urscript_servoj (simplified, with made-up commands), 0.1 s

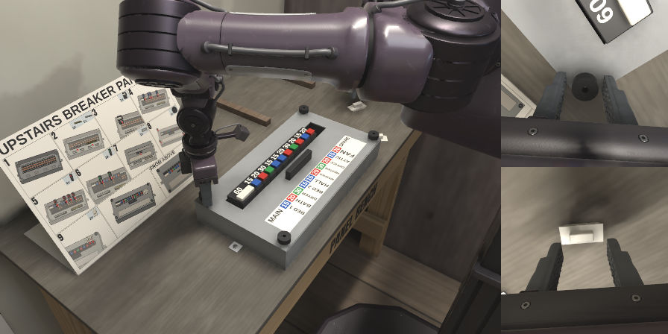R joints 63 74 -94 94 -60 -9 134, 396 -425 879, 0 -1 -100, -45 -89 0, 46. L joints 94 33 -129 93 -52 1 -162, 471 195 901, 0 0 -100, -76 65 0, 38. Torso joints 852. Base. Camera -24 693 1572, 45 -61 -65, -81 -59 -1
right: servoj([1.0953, 1.3001, -1.6337, 1.6352, -1.0510, -0.1624, 2.3393])
right: rq_move(148)
left: servoj([1.6416, 0.5843, -2.2597, 1.6302, -0.9158, 0.0215, -2.8202])
left: rq_move(167)
set_torso([0.852])
set_base([0.000, 0.000, 0.0000])

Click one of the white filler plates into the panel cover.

right: servoj([1.0904, 1.2958, -1.6351, 1.6303, -1.0448, -0.1633, 2.3380])
left: servoj([1.6445, 0.5866, -2.2591, 1.6347, -0.9179, 0.0212, -2.8186])
set_base([0.000, 0.000, 0.0001])
